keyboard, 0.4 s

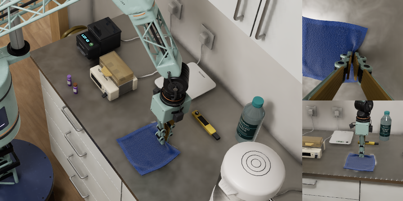R 155 1588 1112, -4 100 -3, 84 5 54, 5. Camera 2492, 5 77 63, 100 -7 0

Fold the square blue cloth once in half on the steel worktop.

> a1 r6 x5
